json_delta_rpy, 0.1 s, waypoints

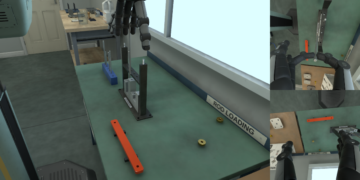R 395 -366 440, 0 0 -100, 0 100 0, 126, tips 0 -75 145, 23 74 147, 0 74 147, -23 74 147. L 483 -74 391, -7 1 -100, 100 0 -7, 2, tips 0 12 129, 23 -77 145, 0 -8 130, -23 -78 145. Base. Camera 213 -847 570, 31 81 -49, 93 -36 -1

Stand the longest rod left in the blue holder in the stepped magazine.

{"right": {"position": {"x": 0.4, "y": 0.9, "z": 0.1}, "rotation": {"roll": 0.0, "pitch": -0.1, "yaw": 0.0}, "thumb": {"thumb_x": 0.0, "thumb_y": 0.1, "thumb_z": 0.0}, "index": {"index_x": 0.0, "index_y": -0.1, "index_z": 0.0}, "middle": {"middle_x": 0.0, "middle_y": -0.1, "middle_z": 0.0}, "ring": {"ring_x": 0.0, "ring_y": -0.1, "ring_z": 0.0}}, "left": {"position": {"x": 30.3, "y": -7.4, "z": 0.1}, "rotation": {"roll": -0.4, "pitch": -0.1, "yaw": 0.0}, "grip": 0.01, "thumb": {"thumb_x": 0.0, "thumb_y": -15.9, "thumb_z": -10.6}, "index": {"index_x": 0.0, "index_y": 0.2, "index_z": 0.1}, "middle": {"middle_x": 0.0, "middle_y": 25.0, "middle_z": -20.0}, "ring": {"ring_x": 0.0, "ring_y": -0.6, "ring_z": 0.3}}, "base": {"forward": -0.3, "left": 0.5, "turn_left": 0.0}}
